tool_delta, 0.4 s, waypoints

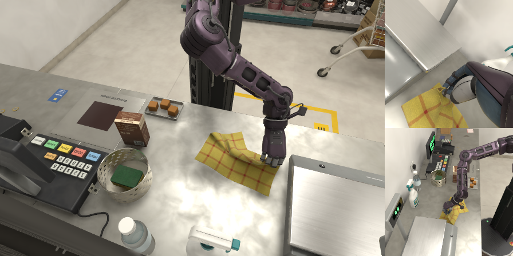R 235 611 352, 7 100 -1, -11 0 -99, 0, tips 13 36 103, 17 47 105, 3 45 104, -10 41 102, -23 43 92. Camera 717, -2 78 62, 100 3 0

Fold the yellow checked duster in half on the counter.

R497514532500500499500t500505498i500495499m500499500r500500500l500500500
